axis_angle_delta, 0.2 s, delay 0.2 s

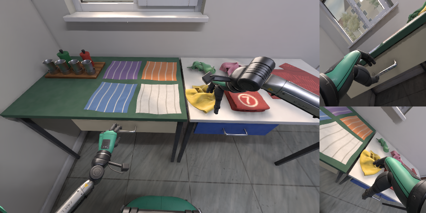R 495 -199 943, 0 0 -100, 100 0 0, 96, tips 15 -12 123, 21 106 124, 4 106 125, -13 107 122, -28 104 102. L 441 232 733, 69 1 -72, -72 -1 -69, 38, tips 15 -22 124, 24 -74 126, 6 -76 125, -10 -40 66, -21 -39 60. Base. Camera 129 3 1310, 66 3 -75, 4 -100 0

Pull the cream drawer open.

right position: 0.0 0.0 -0.1
left position: 0.8 0.2 -1.4; rotation: -0.02 -1.00 -0.01 0.9; gripper: 3.8; thumb: 0.0 0.1 0.0; index: -0.1 0.1 -0.1; middle: 0.0 0.2 0.0; ring: 0.0 0.0 0.1; little: 0.0 0.0 0.0
base: 0.0 0.0 0.0
